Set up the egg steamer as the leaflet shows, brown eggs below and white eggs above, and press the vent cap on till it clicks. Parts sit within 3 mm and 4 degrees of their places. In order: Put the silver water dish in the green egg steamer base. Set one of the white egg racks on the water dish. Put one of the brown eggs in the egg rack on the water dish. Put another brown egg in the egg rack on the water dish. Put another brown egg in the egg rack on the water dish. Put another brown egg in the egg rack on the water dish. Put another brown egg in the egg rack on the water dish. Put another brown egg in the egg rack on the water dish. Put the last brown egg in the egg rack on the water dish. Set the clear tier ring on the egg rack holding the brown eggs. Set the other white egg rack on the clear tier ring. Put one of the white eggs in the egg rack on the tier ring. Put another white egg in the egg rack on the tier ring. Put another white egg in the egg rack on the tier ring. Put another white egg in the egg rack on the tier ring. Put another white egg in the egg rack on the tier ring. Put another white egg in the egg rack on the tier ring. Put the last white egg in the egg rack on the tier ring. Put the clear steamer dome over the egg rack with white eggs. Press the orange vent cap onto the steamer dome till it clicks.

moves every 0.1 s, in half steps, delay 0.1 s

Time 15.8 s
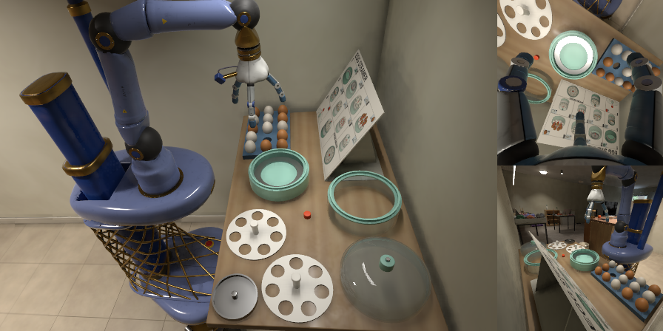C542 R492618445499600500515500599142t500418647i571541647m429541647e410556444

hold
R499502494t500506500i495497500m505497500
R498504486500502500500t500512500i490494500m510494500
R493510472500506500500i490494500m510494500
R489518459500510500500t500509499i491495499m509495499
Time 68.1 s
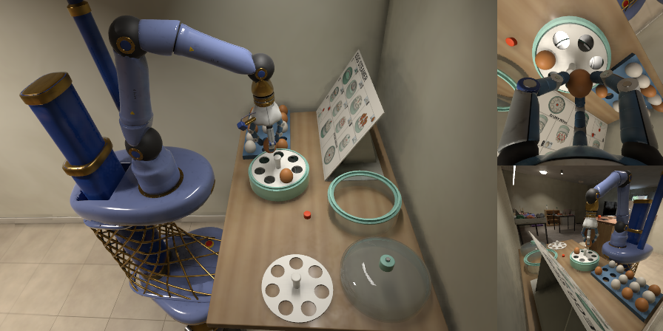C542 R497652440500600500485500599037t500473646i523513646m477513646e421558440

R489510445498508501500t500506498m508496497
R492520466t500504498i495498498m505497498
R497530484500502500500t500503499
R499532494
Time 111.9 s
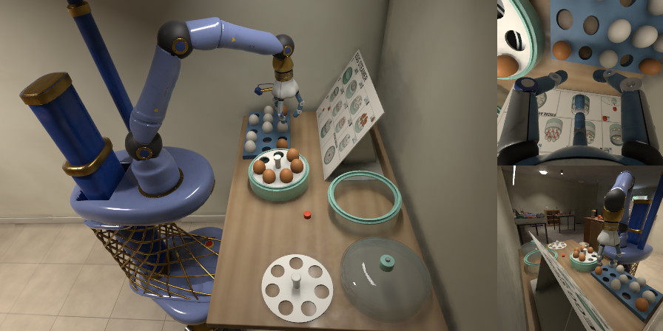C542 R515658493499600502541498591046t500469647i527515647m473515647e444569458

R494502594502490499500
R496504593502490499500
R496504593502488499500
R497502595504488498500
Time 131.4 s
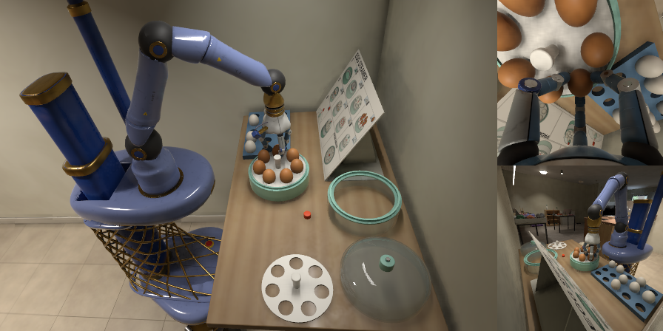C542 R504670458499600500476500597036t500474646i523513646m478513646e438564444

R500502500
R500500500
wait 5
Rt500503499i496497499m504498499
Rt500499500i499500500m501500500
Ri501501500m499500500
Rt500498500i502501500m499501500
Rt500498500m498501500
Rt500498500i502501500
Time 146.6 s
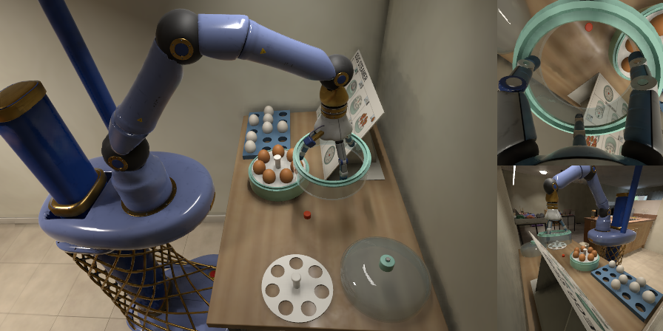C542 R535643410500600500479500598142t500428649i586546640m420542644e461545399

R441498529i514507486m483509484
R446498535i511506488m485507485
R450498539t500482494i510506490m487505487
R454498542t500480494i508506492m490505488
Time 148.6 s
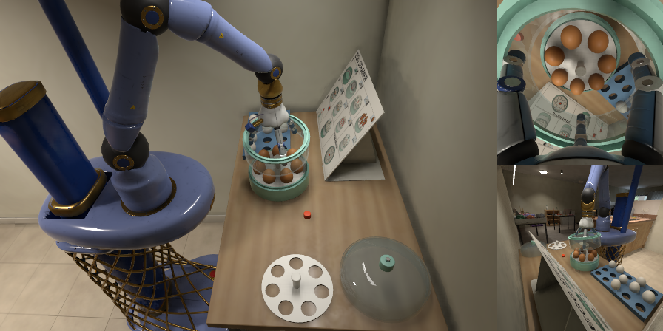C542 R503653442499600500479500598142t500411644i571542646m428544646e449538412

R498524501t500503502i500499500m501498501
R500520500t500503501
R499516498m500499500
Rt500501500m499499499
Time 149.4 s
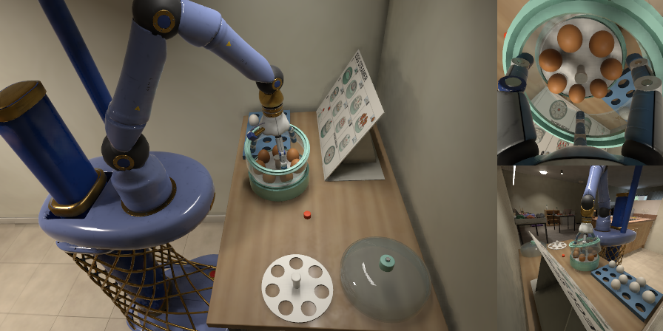C542 R503659442499600500479500598142t500419647i570541647m430541647e452540413

Rm496501499
Rm496501498
Ri503500499m496501498
hold
R499498498t500498499
R499498494i503500498
R502498490m496502498
R502498490i504501498
R502498490t500497499m495502498
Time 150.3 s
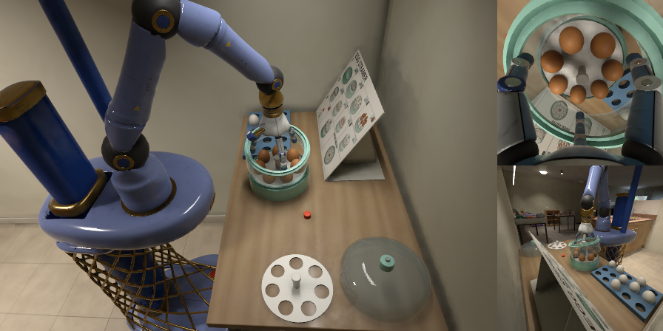C542 R503659440499600500479500598142t500419647i569540647m430541647e452540412

R501498493i506502498
R501498493
Ri505502498
R501496497
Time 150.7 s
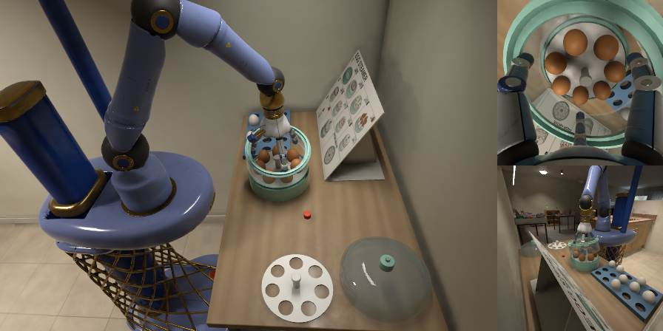C542 R503659439499600500479500598142t500419647i571541647m429541647e452540411

Rt500496499
Ri504502498
hold
Rt500496498m496501497
hold
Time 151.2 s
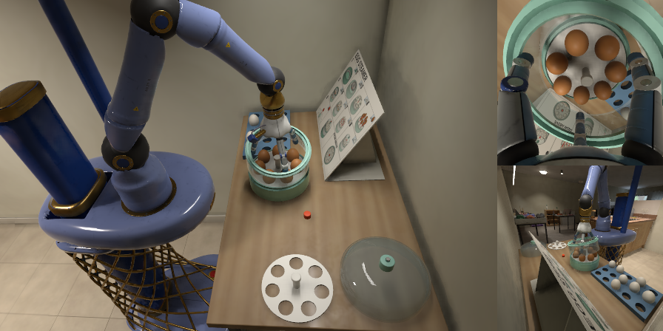C542 R503659439499600500479500598142t500419647i571541647m431540647e452540411

R500500500i504502497
R498502501m494503497
R498504501m493503497
R500506500t500495498m492504497
R500508500i507503497
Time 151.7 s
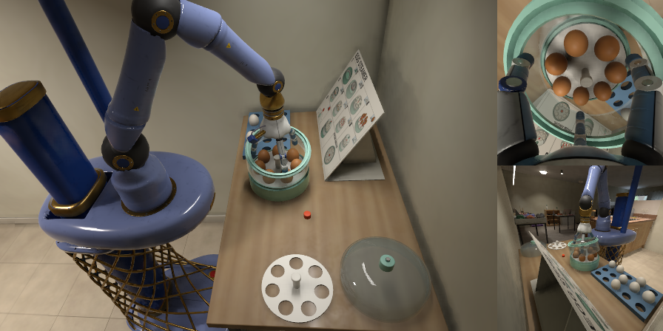C542 R503660439499600500479500598142t500419647i569540647m430540647e453540411

R500508500i508503497m492503497
R500506500
R500504500m494502497
R500502500t500494497i506502496
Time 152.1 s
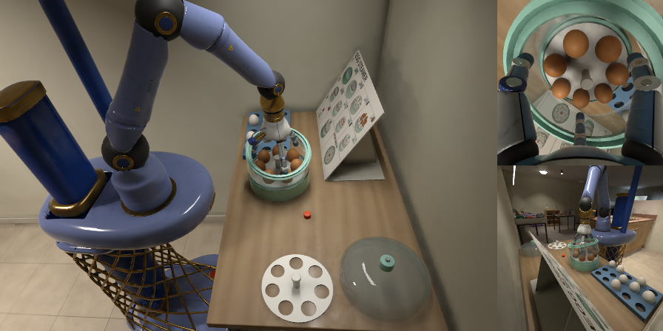C542 R503662439499600500479500598142t500419647i571541647m428542646e454541412

hold
R499500498m495502497
Ri508504496
R500500500
Ri510505496
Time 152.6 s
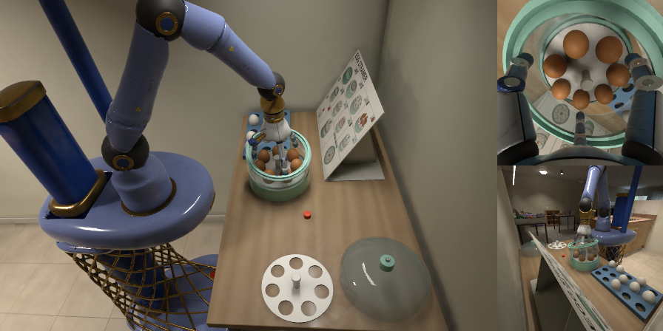C542 R503662439499600500479500598142t500419646i570540647m430541647e454541412

hold
Rt500493498
Rm493502496
Rt500499499i500500498m498500498
R499500503t500504501i494497502m503498501
R498500505t500512503i486492504m512493504
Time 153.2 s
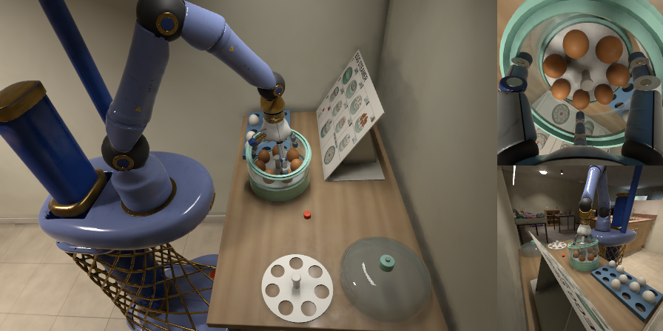C542 R503663439499600500479500598142t500418647i570541647m431540647e454541412

R498500505t500518504i479488505m521488505
R499500503t500514503i483490504m517490504
R499502503t500507501i491495502m510494502
R500500500500500500500t500487496i515509495m485508495
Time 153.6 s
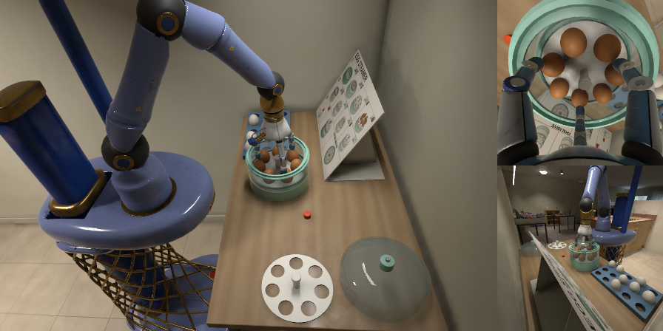C542 R503662440500600500479500598109t500435651i551530652m445531651e454541412

Rm482511493
Rm481512492
Rm494504497
Ri503501499m495504498
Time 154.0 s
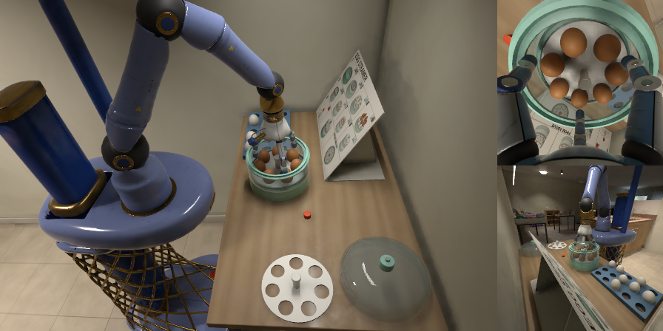C542 R503663440500600500479500598137t500424647i566539647m434538647e454541412

Rt500497499m495504498
Rt500496499m494504498
Ri503501499m494505497
R500496500i503502499m493505497
R500494500t500495498
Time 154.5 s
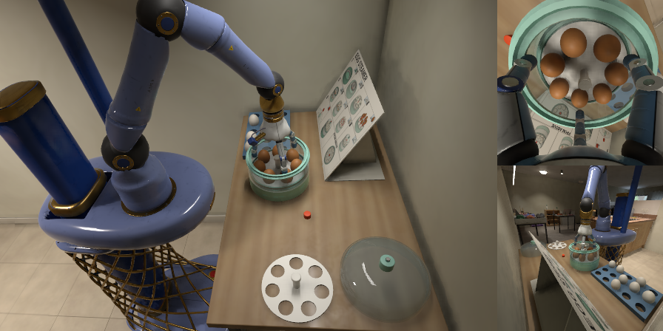C542 R503662440500600500479500598137t500423647i567538647m434538648e454541412

R501494502m492505496
R501494502i504502499m492506496
Rt500494498i504502498m492506496
R498498501m492506496
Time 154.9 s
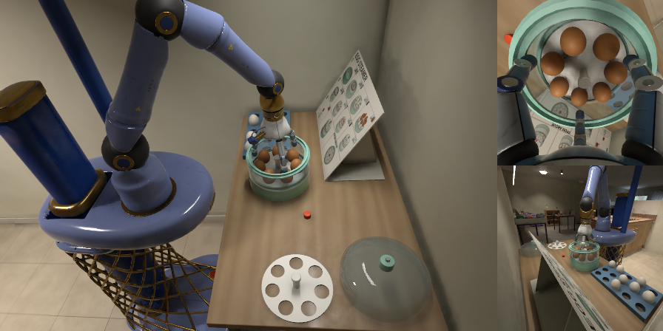C542 R503662440500600500479500598137t500423647i566539648m434538647e454541412

R499498503t500493498i505503498m491506496
R500498504
Rt500492497i506503497m491507495
Rm491507495
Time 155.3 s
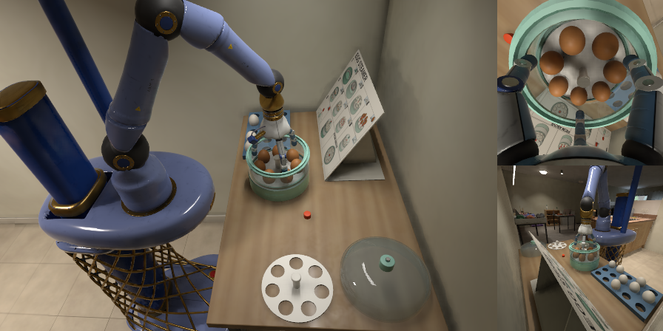C542 R503661441500600500479500598137t500424647i566539648m433538647e453541412

Rt500491497i507503497m490507495
hold
Ri508504497m489508495
hold
R498498501i508504497m489508494
Ri509504497
R500498500m488508494
Ri509504496m488509494
R500498500500498500500
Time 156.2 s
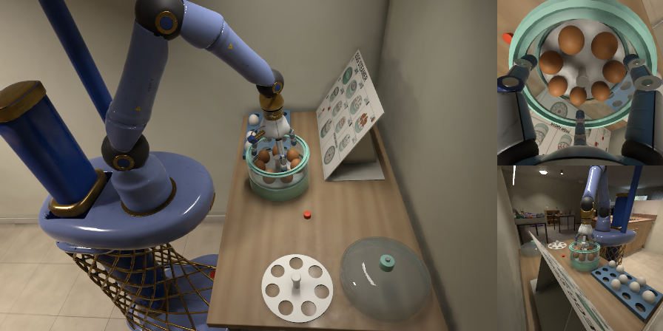C542 R503661441500600500479500598137t500423647i567539648m434538647e453541413

R496498502500496500500i509505495m487509493
R496498502500492500500i510505495
R499498498500490500500
R499498498499490498500m486509492
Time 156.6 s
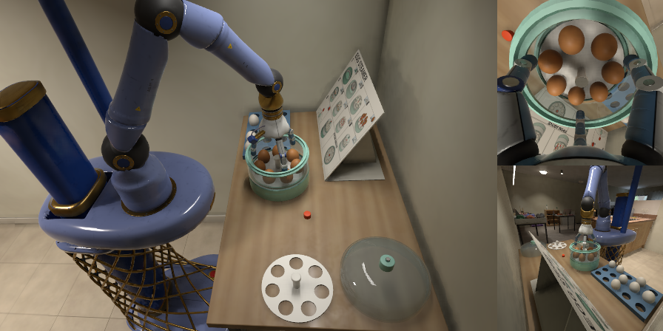C542 R503661441500600500473500596137t500424647i567539647m434539647e453541412

R498500501499488498500i511505495
R499502503497490499500t500490496
R501502502497492499500m485509492
R499500503498494501500
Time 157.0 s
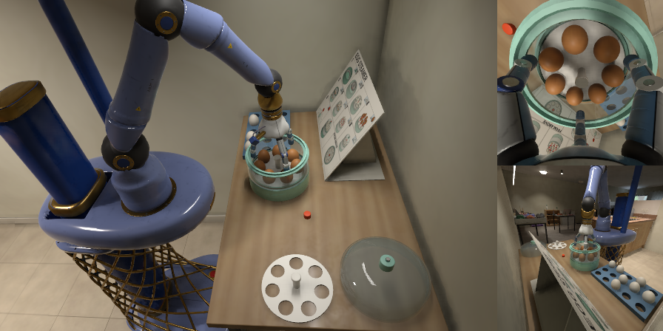C542 R503662441501600499466502594137t500424647i567539647m434539647e453541413

R498500501498496501500i512505495m484509492
hold
hold
Ri513505494m483510491
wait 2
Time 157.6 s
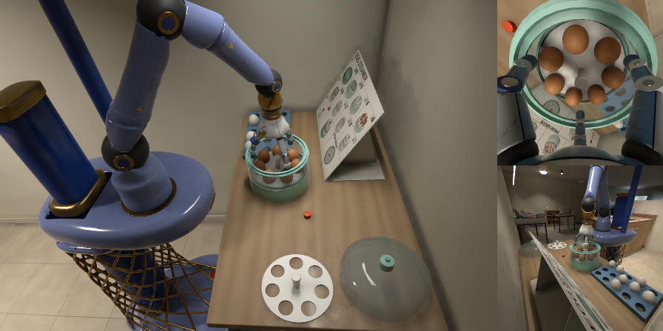C542 R503662441500600498465502593137t500424647i567539647m434539647e454541413

Rt500491497i514506494m482510491
Ri514506493
R500500500497500499500
Rm482510490
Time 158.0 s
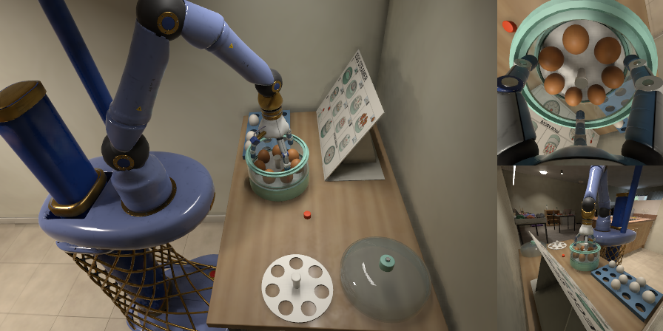C542 R503662441501600497465503594138t500424647i566539647m433539647e454541413

R499502503497500499500i515505493
R499502503496500500500
Ri516505493m481510490
R501502502497500499500
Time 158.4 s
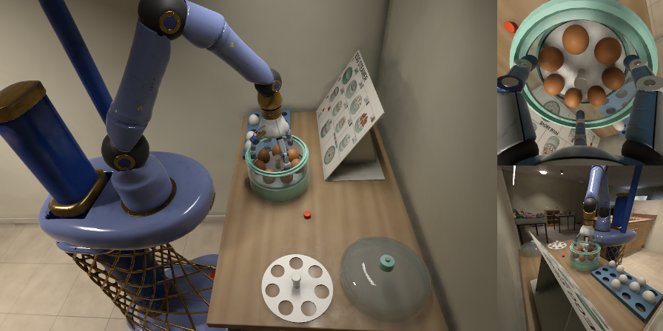C542 R503663442501600495464505593137t500424647i566539647m433539647e454542415

R501502502497500499500m481510489
R501500502498500501500
R500500500i517505492
Rt500491497m480509489
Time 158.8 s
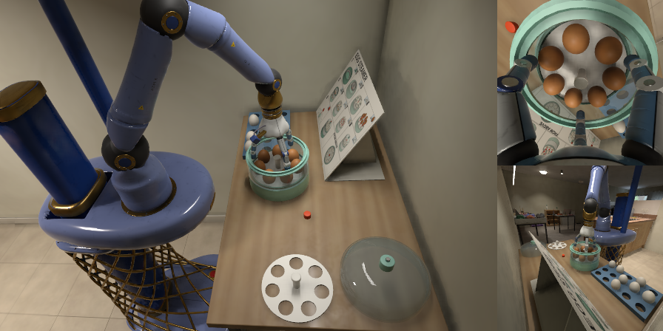C542 R503663442501600493464507593137t500424647i567539647m434539647e455542416

hold
Rm479509489
hold
Ri518506492m478509489
hold
Rm478509488
hold
Rt500498499i507501496m491503495
Rt500502500i499498500m501498500
Rt500510502i487492503m513492503
Rt500518502i477487504m523486504
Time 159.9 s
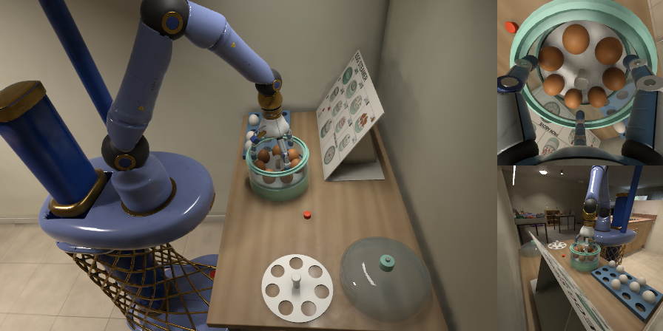C542 R503663442501600493464507593132t500427647i565537648m435537647e455542416

Ri479488504m521488504
Rt500508501i489494501m511494501
Rt500485498i517509496m483509496
Ri519510496m477512494
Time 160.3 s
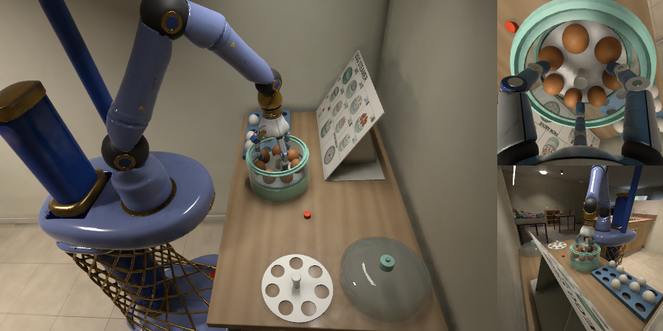C542 R503663442501600493464507593094t500441649i546527651m454527651e455542416

Rt500487497i519510495m478512494
Rt500495498i508504497m493504497
Ri502501499m501500500
hold
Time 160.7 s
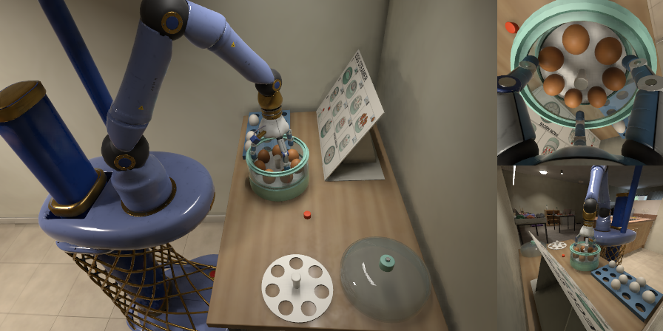C542 R503663442501600493464507593135t500425647i565537646m433538646e455542416

Rt500501500m502499501
Rt500503500i499500500m502499500
Rt500510500i494497500m507496500
R500498500t500512500i489494500m511494500
R500494500i490494500m511494500
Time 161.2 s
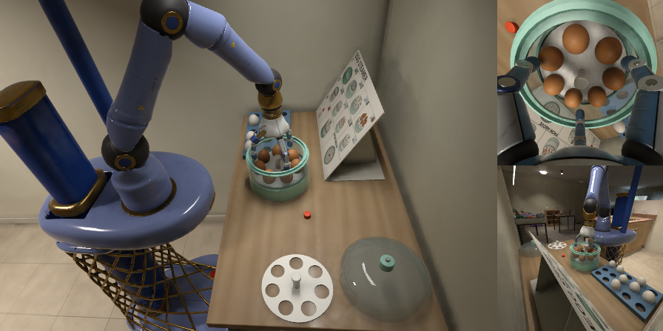C542 R503663442501600493464507593120t500433646i560535647m441534646e455542416

R500490500t500506500i496498500m505497500
R499488498500502500500t500504500i496498500m504498500
R499488498500506500500t500497501i493496501m506496501
R499490498500512500500t500494500i499500500m501499500
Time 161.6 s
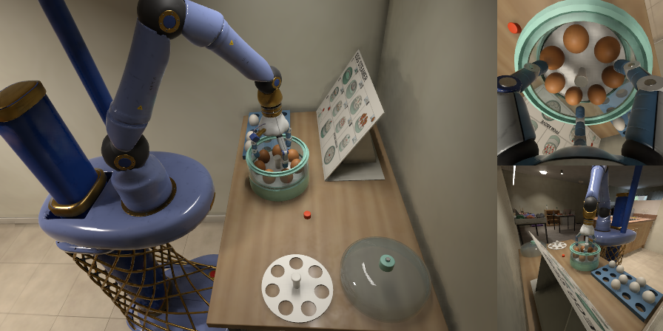C542 R503661442501600493466507594107t500440646i554531647m447531646e454541415

R500492500500520500500t500501500i499499500m500499500
R498498501500524500500t500507500i494496500m506496500
R497502499500526500500t500502500i501500500m499501500
R499502498500524500500t500501500i501500500m499501500
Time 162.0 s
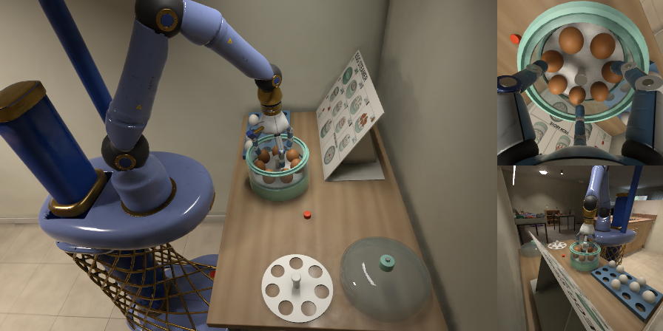C542 R502660442500600493483507598098t500441647i549528647m452527647e453541416

R499502498500518500500
R499502498500512500500t500501500
R500502500500508500500
R500500500
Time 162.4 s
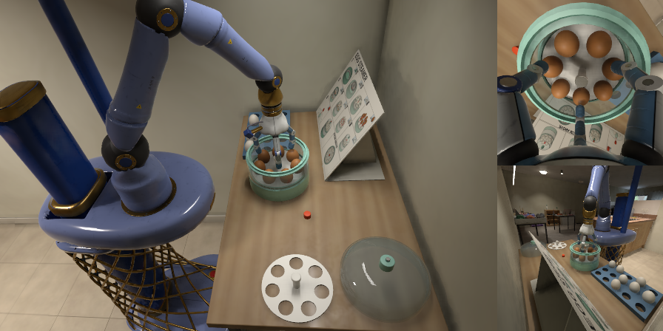C542 R502661442499600493493507600103t500440647i552529647m449529647e453541417

hold
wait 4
R499502498
R498504496
R500504496
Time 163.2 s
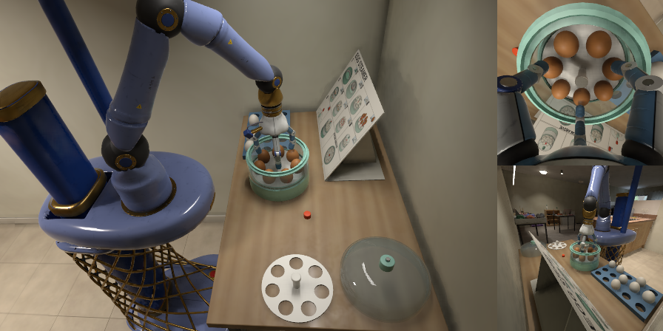C542 R502661441499600493494507600103t500440647i552529647m449530647e453541417

R501504497
hold
R500502500
hold
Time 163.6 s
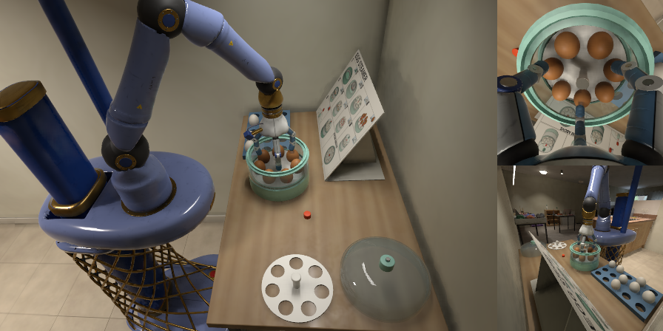C542 R502662441499600493494507600103t500440647i552529647m449530647e453541417

hold
R500500500
hold
R500502500
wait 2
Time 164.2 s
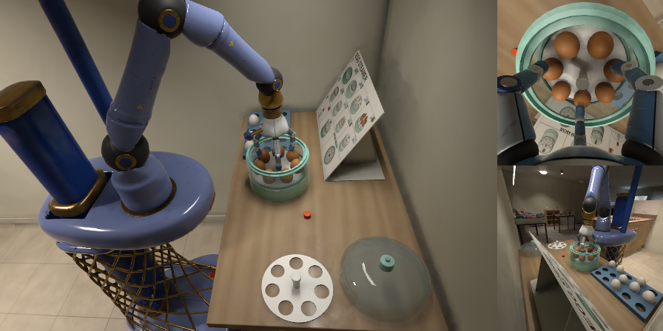C542 R502662441499600493494507600103t500440647i552529647m449530647e454542417

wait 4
Rm499501500
hold
hold
hold
R501500502
hold
R501500502
R502500504
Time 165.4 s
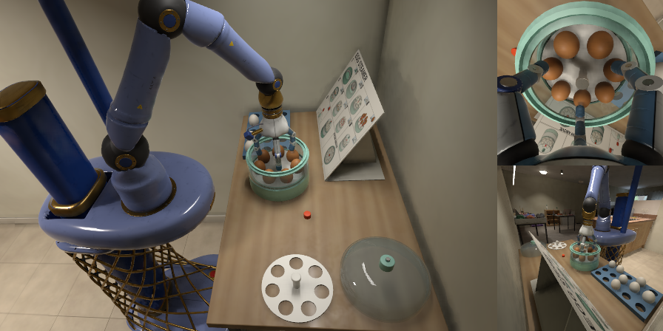C542 R502662441499600493494507600103t500440647i552529647m448530647e454542417

R502500504
R502500504
hold
R501500502
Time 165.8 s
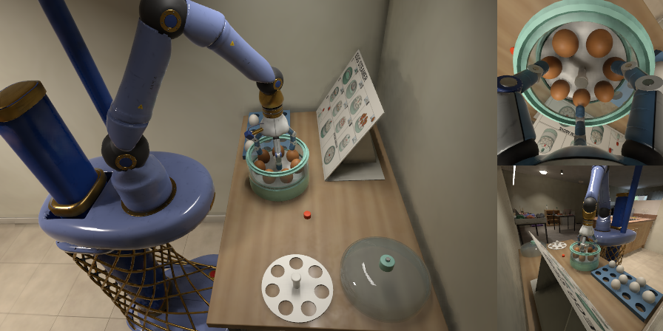C542 R503662442499600493494507600104t500440647i552529647m448530647e454542417

R503498501
hold
R500500500
hold
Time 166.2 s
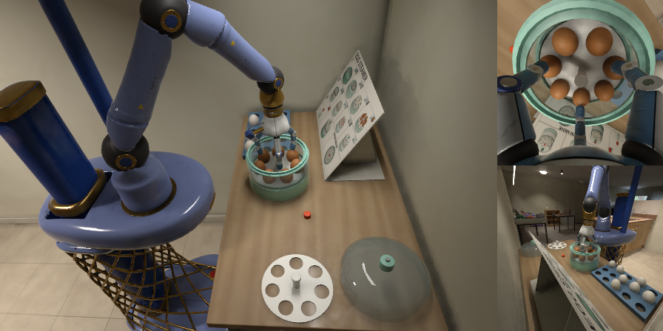C542 R503662442499600493494507600104t500440647i552529647m448530647e454542417

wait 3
R500498500
R499498498
R497498495
R495498494
R496500495
R496502497
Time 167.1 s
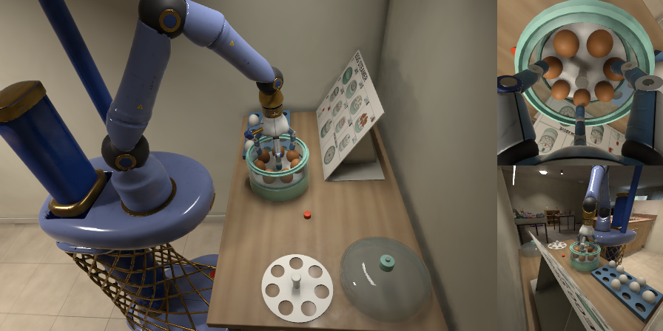C542 R502662441499600493494507600104t500440647i552529647m448530647e453541417

R498502496
R499502498
Rm501499500
hold
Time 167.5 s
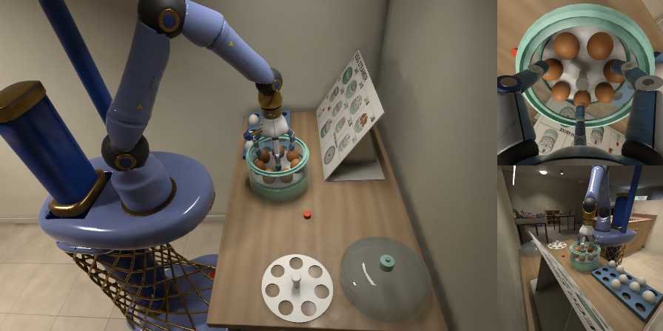C542 R502662441499600493494507600104t500440647i552529647m448531647e453541417

R500502500
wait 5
R500502500
R501504502
hold
R501502502
R501502502
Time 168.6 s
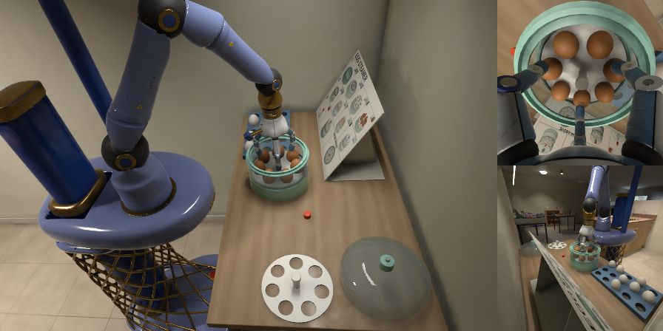C542 R502663441500600494494506600103t500440647i552529647m449529646e453542417

R502502504
R502502504
R502502504m499501501
R502502504
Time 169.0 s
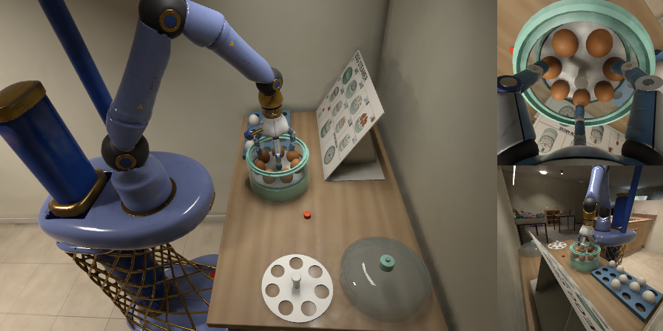C542 R503662442500600494494506600102t500440647i552529647m449528646e454542417

R502502504
Rm499502500
hold
hold
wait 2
